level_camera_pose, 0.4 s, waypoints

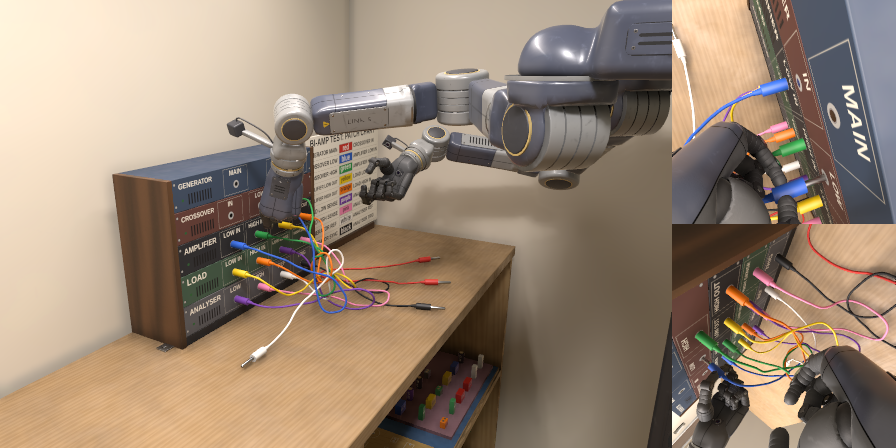R 60 238 1142, -63 -25 -73, -29 95 -8, 12, tips 17 28 107, 17 66 108, 7 44 74, -10 41 66, -21 39 59. L -120 282 1060, -1 49 87, 27 -84 47, 2, tips 19 -34 106, 18 -57 107, 7 -45 63, -10 -43 56, -22 -42 51. Base. Camera 1311, 0 28 96, 100 1 0
R515560535437475427471595492012t500500500i500500500m500500500r500500500l500500500 L470571515499549587527416547002t500500500i500500500m500500500r500500500l500500500 B500500500

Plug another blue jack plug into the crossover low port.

R515560535437474427471595491013t500500499 L469571516492547588527416547000t502489494i502510494m500500499
